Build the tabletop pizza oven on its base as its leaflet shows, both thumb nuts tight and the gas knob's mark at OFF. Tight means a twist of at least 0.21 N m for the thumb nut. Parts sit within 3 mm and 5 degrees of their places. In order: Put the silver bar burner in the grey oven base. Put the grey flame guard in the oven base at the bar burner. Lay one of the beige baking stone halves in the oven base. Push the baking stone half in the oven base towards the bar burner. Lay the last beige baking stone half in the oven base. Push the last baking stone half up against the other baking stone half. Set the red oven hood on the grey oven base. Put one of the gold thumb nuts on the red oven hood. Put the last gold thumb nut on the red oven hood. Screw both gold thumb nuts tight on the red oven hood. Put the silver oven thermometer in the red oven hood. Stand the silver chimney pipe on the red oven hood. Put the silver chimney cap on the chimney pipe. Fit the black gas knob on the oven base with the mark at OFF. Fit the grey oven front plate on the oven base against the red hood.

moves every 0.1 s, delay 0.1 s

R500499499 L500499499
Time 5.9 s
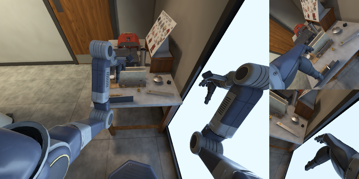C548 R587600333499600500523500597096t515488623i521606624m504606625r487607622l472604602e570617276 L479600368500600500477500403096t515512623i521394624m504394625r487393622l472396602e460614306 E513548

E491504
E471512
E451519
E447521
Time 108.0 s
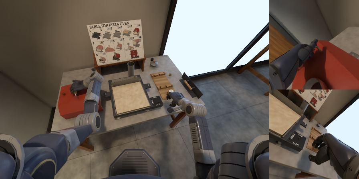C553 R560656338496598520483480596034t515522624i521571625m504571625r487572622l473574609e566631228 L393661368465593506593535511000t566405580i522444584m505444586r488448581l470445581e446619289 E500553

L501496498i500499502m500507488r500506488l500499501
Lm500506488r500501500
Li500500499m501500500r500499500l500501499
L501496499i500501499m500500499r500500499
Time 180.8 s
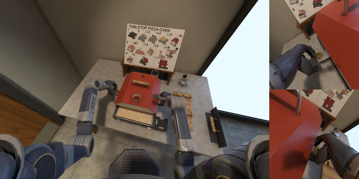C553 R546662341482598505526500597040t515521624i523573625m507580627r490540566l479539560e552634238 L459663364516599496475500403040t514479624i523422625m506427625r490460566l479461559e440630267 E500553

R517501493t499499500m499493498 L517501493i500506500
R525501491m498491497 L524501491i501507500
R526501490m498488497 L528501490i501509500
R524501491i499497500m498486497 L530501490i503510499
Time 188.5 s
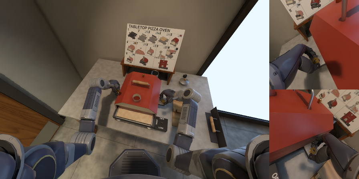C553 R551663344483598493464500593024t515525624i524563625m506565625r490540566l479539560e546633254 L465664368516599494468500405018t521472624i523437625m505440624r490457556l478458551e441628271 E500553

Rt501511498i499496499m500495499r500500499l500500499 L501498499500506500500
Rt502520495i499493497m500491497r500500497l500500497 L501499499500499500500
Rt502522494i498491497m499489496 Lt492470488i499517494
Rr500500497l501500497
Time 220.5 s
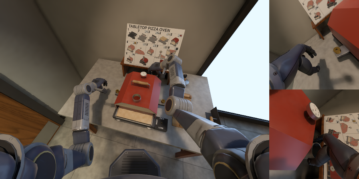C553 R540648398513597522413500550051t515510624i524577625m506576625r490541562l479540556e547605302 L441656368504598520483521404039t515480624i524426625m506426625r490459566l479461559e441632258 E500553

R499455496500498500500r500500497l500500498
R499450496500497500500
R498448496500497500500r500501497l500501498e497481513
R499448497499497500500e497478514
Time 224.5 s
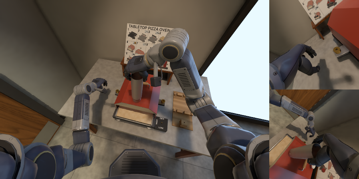C553 R502591332507597524403501525051t515509624i524576625m506575625r490542556l478541551e570600303 L441656368504598520483521404039t515480624i524426625m506426625r490459566l479461559e441632259 E500553

R500504499
R500504498
R501504498
R501505498
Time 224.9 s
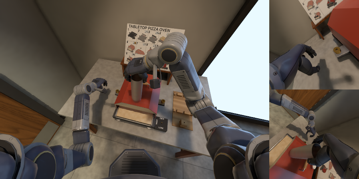C553 R502593332507597524403501525051t515509624i524576625m506575625r490542556l478541551e570602301 L441656368504598520483521404039t515480624i524426625m506426625r490459566l479461559e441632259 E500553

R500505498
R500504498
R501504499
R501504499
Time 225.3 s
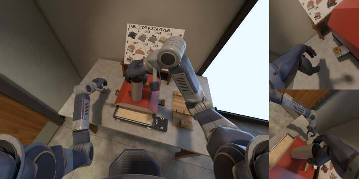C553 R502595332507597524403501525051t515509624i524576625m506575625r490542556l478541551e571604300 L441656368504598520483521404039t515480624i524426625m506426625r490459566l479461559e441632259 E500553

R501504498
R501504498
R501505498
R501505498
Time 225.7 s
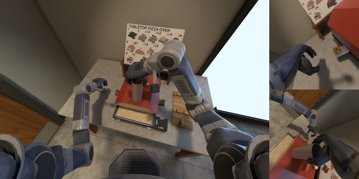C553 R502598332507597524403500525051t515509624i524576625m506575625r490542556l478541551e571606298 L441656368504598520483521404039t515480624i524426625m506426625r490459566l479461559e441632259 E500553

R501505498
R501504498
R501504498
hold
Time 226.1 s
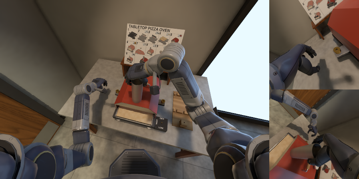C553 R502599332506597525403500525051t514509624i524576625m506575625r490542556l478541551e571607297 L441656368504598520483521404039t515480624i524426625m506426625r490459566l479461559e441632259 E500553

R500504499
R501499499500500500500
R501499499
hold
hold
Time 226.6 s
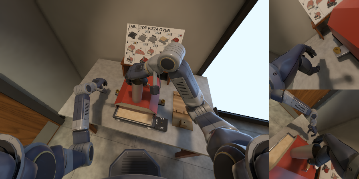C553 R502599332506597525403500525051t514509624i524576625m506575625r490542556l478541551e571607297 L441656368504598520483521404039t515480624i524426625m506426625r490459566l479461559e441632259 E500553

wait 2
Rt503532494i498484497m500485496r500501499
R500500499499500499500t502516499i499492499m500493499r500501500
Rt500499500i500501500m499500500r500499500
Rt500498500i500501500m500501500r500499500
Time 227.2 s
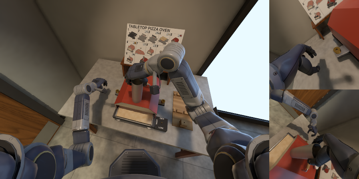C553 R502599332507597524403501525052t514509624i524576625m506575625r490543556l478541551e571606298 L441656368504598520483521404039t515480624i524426625m506426625r490459566l479461559e441632259 E500553

Rt500498500i500503500m500503500
R501500498t500497500i500503500m500504500
Rt500494500i500510500m500512500r500499502l500499501
Rt501493500i500513500m500516499r500499506l500498505
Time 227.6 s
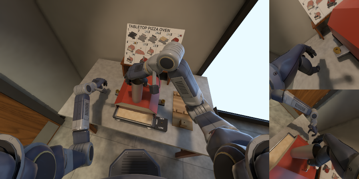C553 R502599332507597524403501525063t514504624i524582625m506582626r490541556l478541551e571606298 L441656368504598520483521404039t515480624i524426625m506426625r490459566l479461559e441632259 E500553

Rt501497500m500512500r500499505l500499504
Rm500505500
Rr500500502l501500502
R500492498t500501500m500499500r500500502l500500502
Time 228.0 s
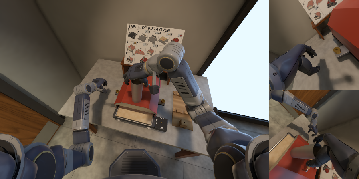C553 R502599332507597524403501525077t515501624i524592625m506593625r490540562l478540555e571606298 L441656368504598520483521404039t515480624i524426625m506426625r490459566l479461559e441632259 E500553

R499481496r500500502l500500502
R500472496r500500502l500500502
R502465496r500500503l501499503e505469520
R516469498e525466512
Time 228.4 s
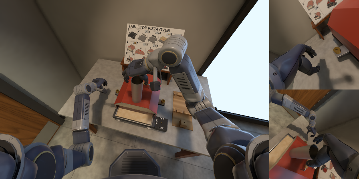C553 R502588331507597524403501525076t515501624i524592625m506593625r490540565l479539558e571597305 L442656368504598520483521404039t515480624i524426625m506426625r490459566l479461559e441632259 E500553

R535481500e544474497
R543489499e550481487
R540490499e542485485
R530489499e530487487
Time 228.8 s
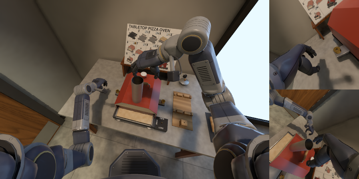C553 R516582331507597525403501525076t515501624i524592625m506593625r490540566l479539560e590587301 L441656368504598520483521404039t515480624i524426625m506426625r490459566l479461559e441632259 E500553

R521489499e523487490
R512493499500500500500e516490493
R504497500
hold
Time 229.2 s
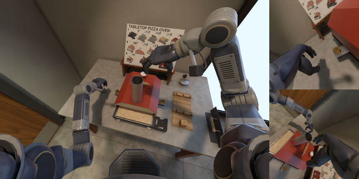C553 R524578331507597525403500525076t515501624i524592625m506593625r490540566l479539560e597583298 L441656368504598520483521404039t515480624i524426625m506426625r490459566l479461559e441632259 E500553

R500499499
hold
B501498504
B504492515
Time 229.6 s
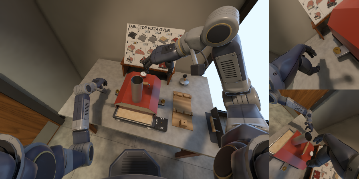C553 R525578331507597524403500525076t515501624i524592625m506593625r490540566l479539560e597583298 L441655368504598521483521404039t515480624i524426625m506426625r490459566l479461559e441632259 E500553

B508484529
B512477542
B516472553
B519467562
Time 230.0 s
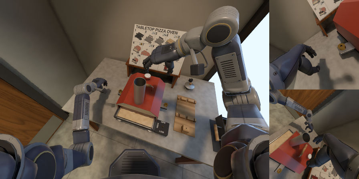C553 R525578332507597525403500525076t515501624i524592625m506593625r490540566l479539560e597583298 L442656369504598521483521404039t515480624i524426625m506426625r490459566l479461559e441632260 E500553

B520464569
B521462572
B521463571
B520465568
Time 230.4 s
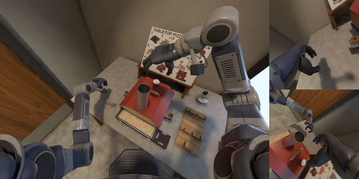C553 R524578331507597524403500525076t515501624i524592625m506593625r490540566l479539560e596583298 L441655368504598521483521404039t515480624i524426625m506426625r490459566l479461559e440632259 E500553

B518468562
B516472553
B512478542
B508484529
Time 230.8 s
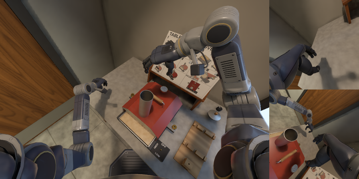C553 R524578331507597524403500525076t515501624i524592625m506593625r490540566l479539560e596583297 L441656368504598520483521404039t515480624i524426625m506426625r490459566l479461559e440632258 E500553

B504492515
hold
hold
hold
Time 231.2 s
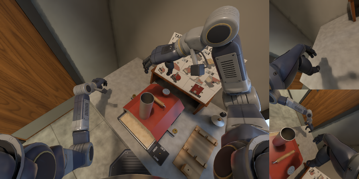C553 R524578331507597525403500525076t515501624i524592625m506593625r490540566l479539560e597583298 L441655368504598521483521404039t515480624i524426625m506426625r490459566l479461559e441632259 E500553

hold
hold
hold
hold
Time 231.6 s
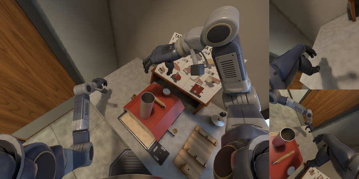C553 R524578331507597524403500525076t515501624i524592625m506593625r490540566l479539560e596583298 L441656368504598520483521404039t515480624i524426625m506426625r490459566l479461559e441632259 E500553

hold
R510507497500505501500t500505500i500495500m500495500
R522515496501511502500t500512500i500488500m500488500
R530520494501515502500t500512500i500488500m500488500
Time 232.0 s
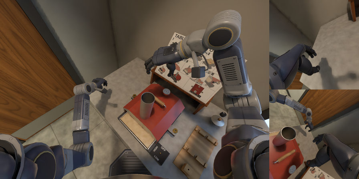C553 R529581330507597524406499533066t515506624i524587625m506587625r490540566l479539560e600587293 L442656368504598520483521404039t515480624i524426625m506426625r490459566l479461559e441632259 E500553

R535522493501517503500t500511500i500488500m500488500
R537526493501518503500t500510500i500489500m500488500
R537528494501518503500t500510500i500495500m500495500
R537526494501517503500t500502500i500495500m500495500e501532453
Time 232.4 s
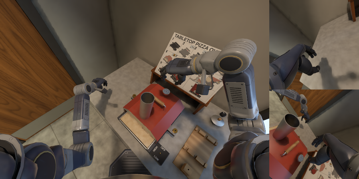C553 R545593328509597524418494557038t515520624i524573625m506573626r490540566l479539560e603603275 L441655368504598520483521404039t515480624i524426625m506426625r490459566l479461559e440632259 E500553

R538524494501517502500t500503500
R538523494501518502500
R537522494501518503500t500509498i499496499m500496498r500500498l500501498
R537522493501518503500t500502500i500499500m500498500r499500500l500501500
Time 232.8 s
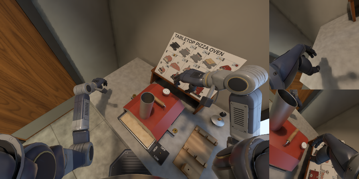C553 R562603326510597523437489577031t515523624i524569625m506570625r490540566l479539559e598616255 L441655368504598520483521404039t515480624i524426625m506426625r490459566l479461559e440632259 E500553

R537523493501518502500i500501500m500501500
R537523493501518502500m500502501r500500501l500500501
R539522492501518502500e470517475
R540521492501518502500e471513480
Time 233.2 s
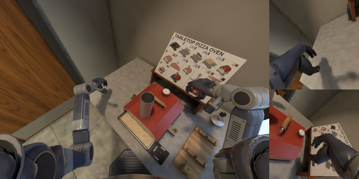C553 R579614323512597521461485591032t515524624i524570625m506570625r490540566l479540559e584626241 L441655368504598520483521404039t515480624i524426625m506426625r490459566l479461559e441632259 E500553

R541521493501517503500e466513490
R540520494501517503500e462513501
R539520493501518502500e465510505
R538521492500518502500e472507505
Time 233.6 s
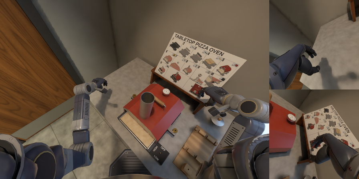C553 R599624320513597519491482598032t515523624i524570625m506571625r490540566l479540559e569632239 L441656368504598520483521404039t515480624i524426625m506426625r490459566l479461559e441632259 E500553

R538520491500518503500
R539519492501518503500
R541519493502518502500
R540521494501518502500
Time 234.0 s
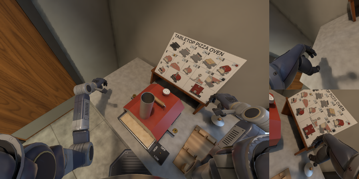C553 R614633317513598517515481597032t515523624i524570625m506571625r490540566l479540559e563633240 L441656368504598520483521404039t515480624i524426625m506426625r490459566l479461559e441632259 E500553

R538522494501518503500
R536523494501518502500
R535524495501518502500
R533526495502518502500
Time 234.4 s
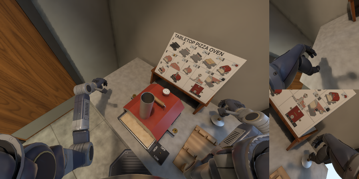C553 R633645314513598514546482587032t515523624i524570625m506571625r490540566l479540559e563633240 L441656368504598520483521404039t515480624i524426625m506426625r490459566l479461559e441632259 E500553

R531528496502518502500
R525530496501517503500
R521529497501515502500
R514524499501512501500
